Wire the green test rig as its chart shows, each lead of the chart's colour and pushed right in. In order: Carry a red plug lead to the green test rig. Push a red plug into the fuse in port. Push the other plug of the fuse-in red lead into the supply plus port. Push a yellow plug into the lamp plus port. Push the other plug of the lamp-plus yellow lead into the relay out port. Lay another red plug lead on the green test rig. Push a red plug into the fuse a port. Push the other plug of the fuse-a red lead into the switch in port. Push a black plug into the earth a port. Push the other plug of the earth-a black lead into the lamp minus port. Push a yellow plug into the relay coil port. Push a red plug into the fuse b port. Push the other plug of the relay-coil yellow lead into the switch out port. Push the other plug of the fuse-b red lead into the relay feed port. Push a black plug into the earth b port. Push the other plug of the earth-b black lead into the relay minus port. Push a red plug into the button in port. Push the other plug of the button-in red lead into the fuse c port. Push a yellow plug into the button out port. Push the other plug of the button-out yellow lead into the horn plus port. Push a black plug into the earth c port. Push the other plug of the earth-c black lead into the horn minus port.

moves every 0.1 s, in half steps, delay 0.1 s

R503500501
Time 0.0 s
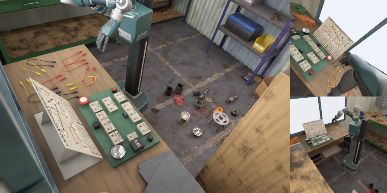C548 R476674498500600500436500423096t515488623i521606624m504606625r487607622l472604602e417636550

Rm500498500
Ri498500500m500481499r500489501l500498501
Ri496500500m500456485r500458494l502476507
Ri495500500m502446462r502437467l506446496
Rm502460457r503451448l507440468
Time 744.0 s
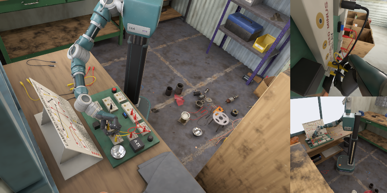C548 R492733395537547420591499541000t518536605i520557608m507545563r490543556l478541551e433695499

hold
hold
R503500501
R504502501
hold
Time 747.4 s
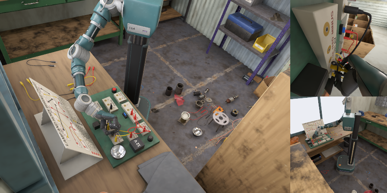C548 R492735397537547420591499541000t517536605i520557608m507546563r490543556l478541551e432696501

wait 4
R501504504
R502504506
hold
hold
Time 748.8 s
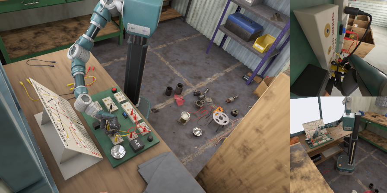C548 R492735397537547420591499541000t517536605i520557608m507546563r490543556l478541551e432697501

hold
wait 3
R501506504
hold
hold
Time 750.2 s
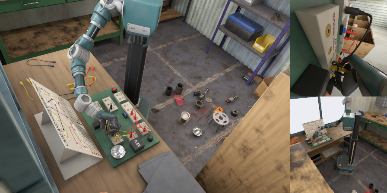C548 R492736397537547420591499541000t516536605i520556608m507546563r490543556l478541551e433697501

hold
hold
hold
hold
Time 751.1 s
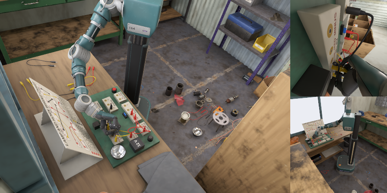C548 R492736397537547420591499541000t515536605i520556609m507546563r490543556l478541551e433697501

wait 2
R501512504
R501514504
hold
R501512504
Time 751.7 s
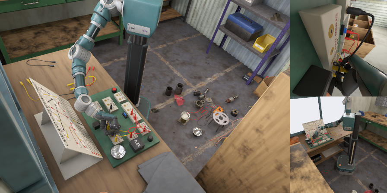C548 R492736397537547420591499541000t515536605i520556609m507546563r490543556l478541551e433697501

hold
hold
hold
R501512504
R501514504
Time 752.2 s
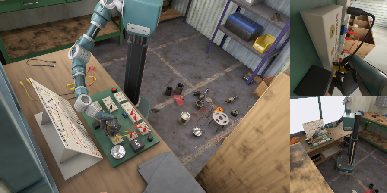C548 R492737397537547420591499541000t516536605i520556609m507546563r490543556l478541551e433697501

hold
hold
hold
hold
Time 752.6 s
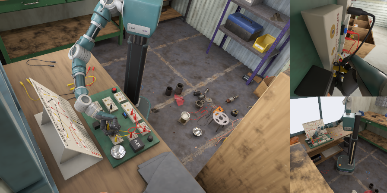C548 R492737397537547420591499541000t515536605i520556609m507546563r490543556l478541551e433697501

hold
hold
hold
hold
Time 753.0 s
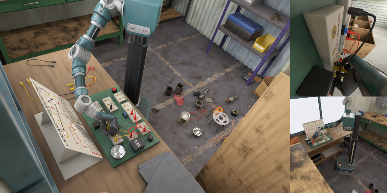C548 R492737397537547420591499541000t516536605i520556608m507546563r490543556l478541551e433697501

Rt503514493i502486491
hold
hold
hold
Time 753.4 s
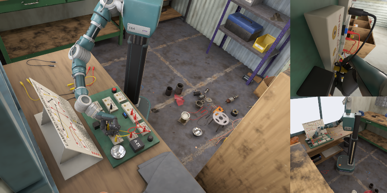C548 R492737397537547420591499541000t515536606i519555608m507546563r490543556l478541551e433697501

R503502501t504513493i503487492m500499500
R503498501t503507496i501494495m500498504r500498502l500500502
R503496501t503498501i500503498m500496506r500498506l500499503
Rt502494501i499508499m500499509l501498507
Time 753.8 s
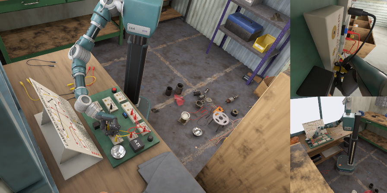C548 R492737397537547420591499541000t516536606i519556608m506544565r490542557l478541552e433697501

Rt502493501i499509500m500500508r500499504l500499504
Rt501494501i499506501m500501506r500500502
Ri500502501m500501504r500500502l500500502
Rm500501501r500500502
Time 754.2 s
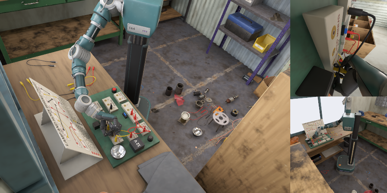C548 R492737397537547420591499541010t518529607i518564608m506543574r490541563l478540557e433697501

Ri500499500r500500502
Rm500500499r500500502l500500501
hold
R503496501t500501500
R503494501503500503500
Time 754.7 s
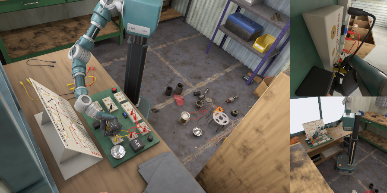C548 R492737397537547420591499541010t518529607i518564608m507544574r490541566l478539559e433697501

R504492499506498504500
R504492499508498504500t500501499
R506494498508500504500
R504492499506500504500
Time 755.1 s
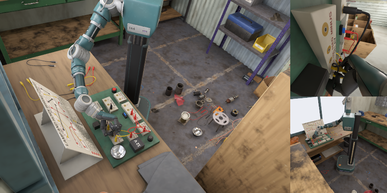C548 R492736397536551422591499542009t518530606i518564608m507544574r490541566l478540559e433696500

R504492499506500504500
R503492497506498504500
hold
R504496499
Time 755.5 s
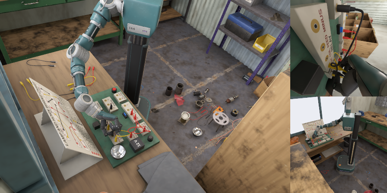C548 R492735396535555424591500542008t518530606i518564608m507544574r490541566l478540559e432693497

Rt499500500
hold
Rt499500501
hold
Rt500501500i500498500
Rt501505500i501495500
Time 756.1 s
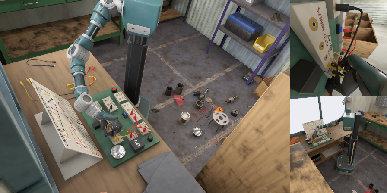C548 R492735396535555424591500542008t517530607i518564608m507544574r490541566l478540559e433693497

hold
Rt501500500i500495500
Rt500498500i500495500
Ri501495500
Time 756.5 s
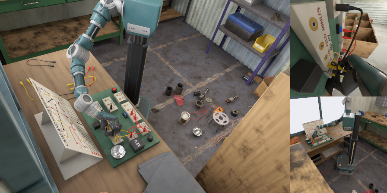C548 R492735396535555424591500542003t518533607i518559608m506544575r490541566l478540559e433693497

Ri501495500
Rt500503499i500498499
Rt501509496i501494496m500500498r500500498l501500499
Rt501513494i502490493m500500497r500500497l501500497
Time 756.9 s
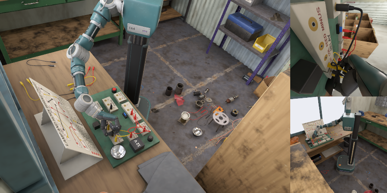C548 R492735396535555424591500542003t518531607i519555609m507544574r490541566l478540559e433693497

Rt501514493i502488492m500500497
Rm500500497r500500497l501500498
Ri502488493m500500497r500500497l500500498
Rm500500497l500500498
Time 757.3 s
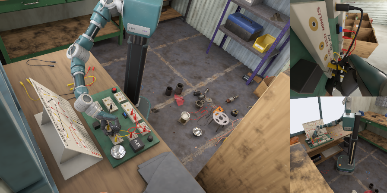C548 R492735396535555424591500542000t518534606i521554607m506544572r490540562l479540556e433693497

Rm500500497r500500497l500500498
hold
Rm500500497r500501497l500501498
hold
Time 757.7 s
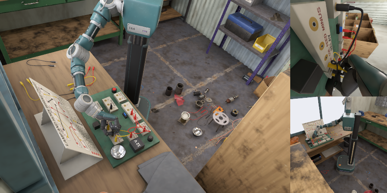C548 R492735396535555424591500542000t517534606i519555608m507545568r490540559l479540554e433693497

Rm500500497l500501498
Rt502514493i503487492m500500497r499501499
R501500504t502515492i503486491l500501499
R501502504m500500498r499501499
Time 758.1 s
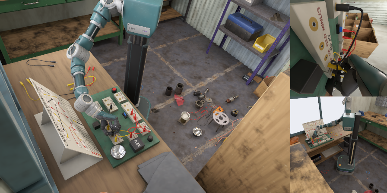C548 R492735396535555424591500542000t517534606i519555608m507545565r490541557l479541552e433693497

R501502504r500501499
hold
hold
R501502502
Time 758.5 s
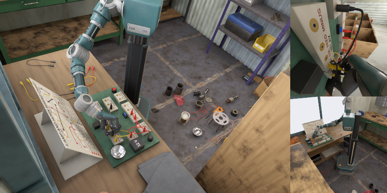C548 R492735396535555424591500542000t517535606i519555608m507545563r490542556l478542551e433693497

hold
hold
R501504504i503485491
R501506504t502515492
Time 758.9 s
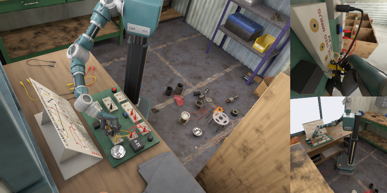C548 R492735396535555424591500542000t517535606i519555608m507545563r490543556l478542551e433693497

hold
hold
hold
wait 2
R501508502
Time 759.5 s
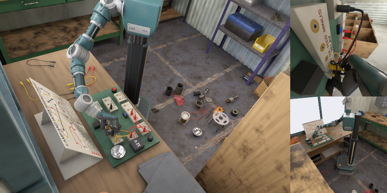C548 R492735396535555424591500542000t516535606i519555608m507545563r490543556l478542551e433693497

hold
R501508504
hold
hold
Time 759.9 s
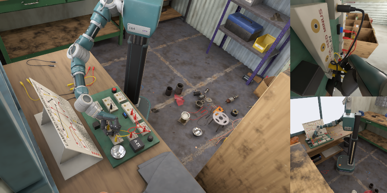C548 R492735396535555424591500542000t516535606i519555608m507545563r490543556l478542551e433693497

hold
hold
R501510502
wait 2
R501510504
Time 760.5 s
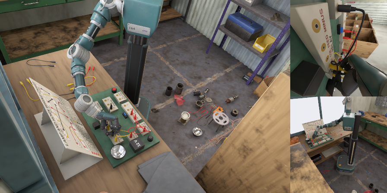C548 R492735396535555424591500542000t516535606i519555608m507545563r490543556l478542551e433693497

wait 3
R501512502
R501514502
hold
hold
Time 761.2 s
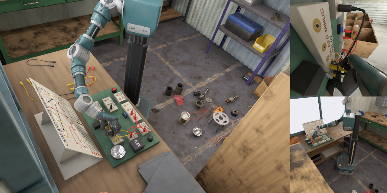C548 R492736396535555424591500542000t516535606i519555608m507545563r490543556l478542551e433693497

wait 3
R501514504
hold
R501516504
hold
R501514504
hold
hold
R501516504
R502518506
hold
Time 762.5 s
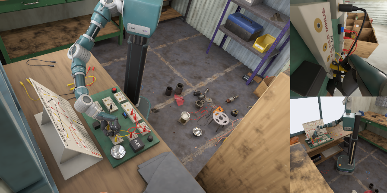C548 R492736396535555424591500542000t515535605i519555608m507545563r490543556l478542551e434694497

hold
hold
R501512504501500502500
hold
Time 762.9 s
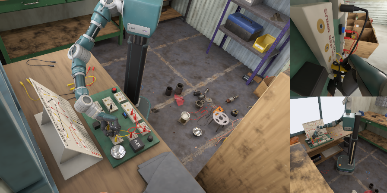C548 R492737396535555424591500542000t515535605i519555608m507545563r490543556l478542551e434694497

hold
R504512505
R504514505
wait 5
R503516503
R503518503
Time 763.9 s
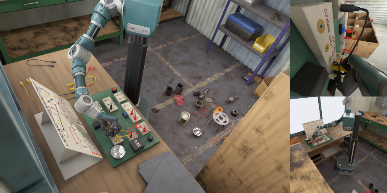C548 R492737396535555424591500542000t515535605i519555608m507545563r490543556l478542551e434694497

hold
hold
hold
hold
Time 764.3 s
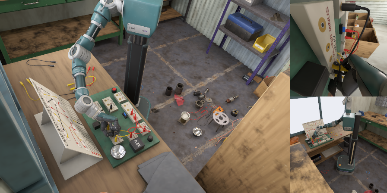C548 R492738395535555424591500542000t515536604i519555608m507545563r490543556l478542551e435694497

hold
R502514506
R502516506
hold
hold
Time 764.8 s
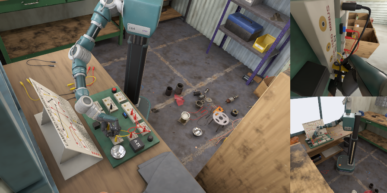C548 R493738395535555424591500542000t515536605i519553607m507545562r490543556l478542551e435694496

hold
hold
hold
R500518506
hold
R500520506
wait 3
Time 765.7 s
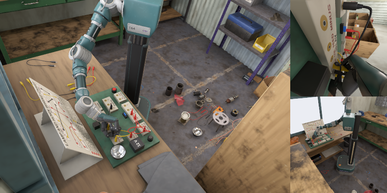C548 R493738395535555424591500542000t514536605i519553607m507545561r490543556l478542551e435694496

hold
R500520506
R500522506
Rt505515492i503486491
hold
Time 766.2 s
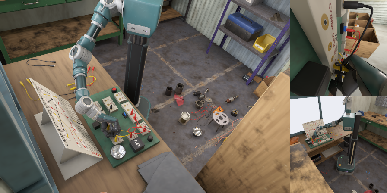C548 R493739395535555424591500542000t514536605i519552607m507545560r490543556l478542551e436694496

hold
Rt505516491i503487491r500501500
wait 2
R499512509t505514492i502489492r500500501
R499508509t505506498i501498497m500499507r500499502l501499503
R499504509t504496501i499509500m500498510r500499505l501498507
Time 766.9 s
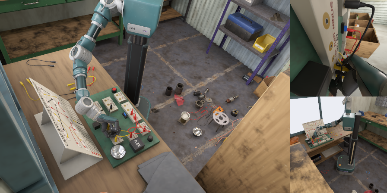C548 R493739395535555424591500542000t514537606i519551607m507545560r490543556l478542551e436694496

R498500507t503493500i498513500r500498505l500498505
Rt503493499i498512500m499499507r500499504
Rt502495499i499507500m499500505l500500502
Rt502496500i500501500m499500506r500500502
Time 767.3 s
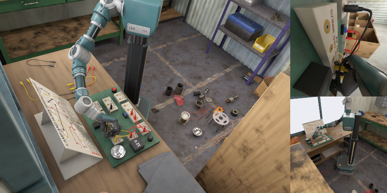C548 R492739396535556424591500542008t517531606i518563607m507543569r490541562l478539557e435694497

Rm500501506r500500502
Rm500501507r500500502l500500501
R504500499t501499501m500502508r500500502
Rt501500501
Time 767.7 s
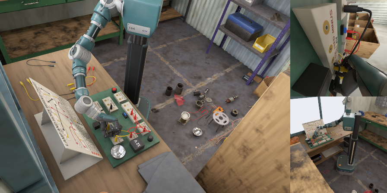C548 R492739396535555424591500542011t518528606i518565607m506543573r490541564l478540559e435694497

Rr500499501
Rt500501500m500501503r500499501
Rm500501501
R501492502502500499500t499500500m500501500
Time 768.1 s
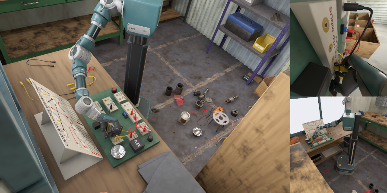C548 R493739396535556424591500542011t518529607i518565607m506545580r490540566l478539559e435694497

R501486504503500501500m500500497e490488495
R500474506505500502500m500499496
R499464511507500502500m500499497
R501454515510504503500t500501500m500499498
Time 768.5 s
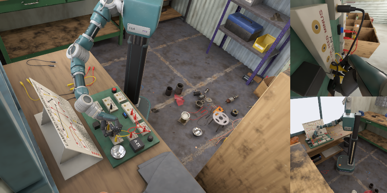C548 R492734397534559426591500542011t518529607i518565607m506545577r490540566l478539559e431692497

R501450516512506504500m500499498
R503446514515510506500
R505442509515512507500
R508444510517512507500
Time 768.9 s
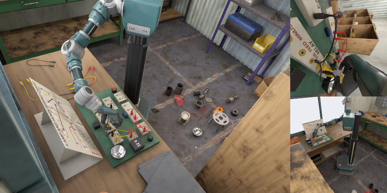C548 R492724399527567430594500535009t518530607i518565607m506544575r490540566l478539559e425686496

R506446511516512505500e480458486
R505454513516512505500
R503460516515510506500
R501468521514508504500
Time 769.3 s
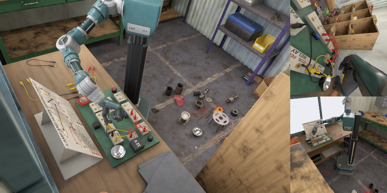C548 R492716401519574436596500528009t518530607i518565607m506544575r490540566l478539559e422679494

R500468523513508502500
R500470530515508501500
R501470534514510504500
R502470537514510504500
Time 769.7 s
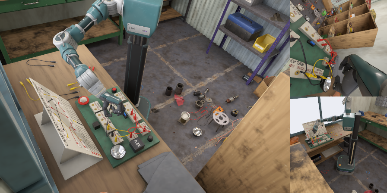C548 R491710406514581443597498522009t518530607i518565607m506544575r490540566l478539559e419675494

R501472540513508502500
R500472542513508502500
R497474547515508501500
R496476550516508503500e475476513
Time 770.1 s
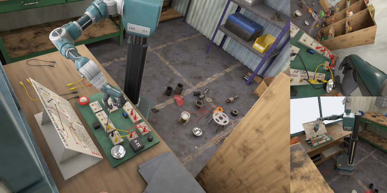C548 R491704415509586450599498516009t518530607i518565607m506544575r490540566l478539559e414671496

R492478551514508504500
R493482553514508504500
R492484556513508502500
R488488557513508502500
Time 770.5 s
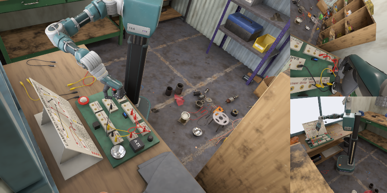C548 R489700426505591458600499510009t518530607i518565607m506544575r490540566l478539559e409666499

R485494556513508502500
R490498544511506501500
R496500531507504502500
R499500517
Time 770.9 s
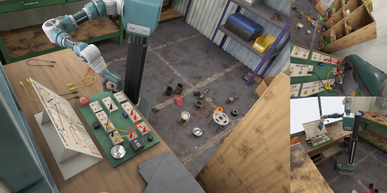C548 R486699436502594465600499505009t518530607i518565607m506544575r490540566l478539559e404665505

hold
hold
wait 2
R504508494504502499500t499497500i499503500
R505518484508504499500
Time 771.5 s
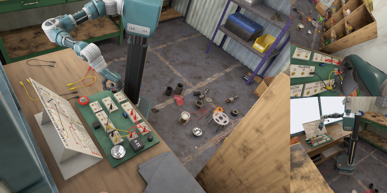C548 R485699437502594466600500504009t518530607i518565607m506544575r490540566l478539559e403664506

R504536469513506500500
R503546459515508501500t500499500
R503554459517508501500
R504554463517510501500
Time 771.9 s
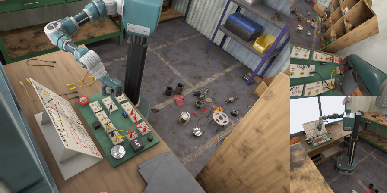C548 R486706432501597474600499500014t517527607i517567608m506544575r490540566l478539559e408667501

R502554468519510500500e531514473
R499556473517510501500
R494558477517508501500
R494560481515508499500
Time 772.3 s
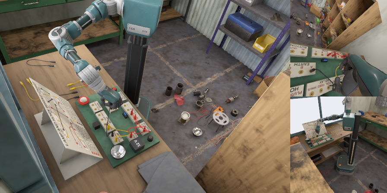C548 R485719424500599489600500493014t517527606i517568608m506544575r490540566l478539559e416671495

R491558486513506500500
R491556492511504501500
R492546496508502499500
R497534497506502500500
